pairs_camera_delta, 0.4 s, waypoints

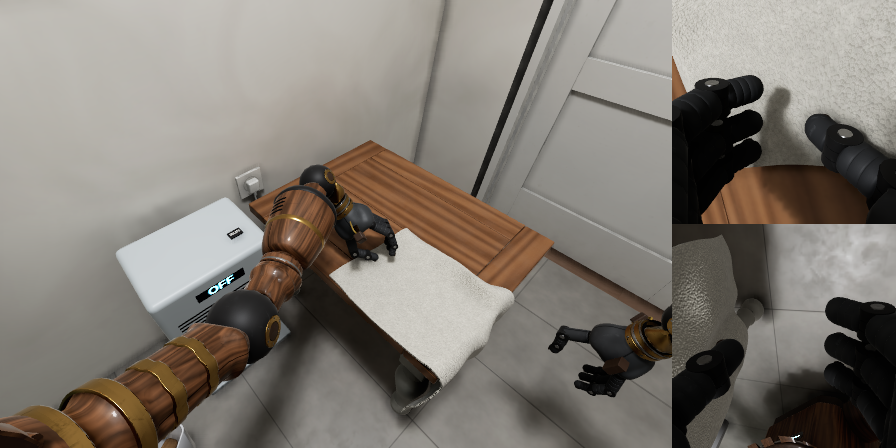R 468 273 668, -20 55 81, 65 69 -30, 50, tips 0 -35 145, 23 33 147, 0 33 146, -23 33 146. L 107 63 808, 62 64 45, -77 58 24, 26, tips 0 22 145, 23 -21 146, 0 -21 146, -23 -21 146. Head 3 46. Camera 1104, 0 -70 -72

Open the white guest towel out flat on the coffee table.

R: position x=-2 y=-93 z=+6 rotation rx=+5.6 ry=-3.0 rz=+3.6 thumb thumb_x=+0 thumb_y=+0 thumb_z=+0 index index_x=+0 index_y=+0 index_z=+0 middle middle_x=+0 middle_y=+0 middle_z=+0 ring ring_x=+0 ring_y=+0 ring_z=+0 | L: position x=-1 y=+3 z=+2 rotation rx=-0.3 ry=-0.2 rz=+0.0 grip=+9 thumb thumb_x=+0 thumb_y=+8 thumb_z=+2 index index_x=+0 index_y=+0 index_z=+0 middle middle_x=+0 middle_y=-1 middle_z=+0 ring ring_x=+0 ring_y=+0 ring_z=+0
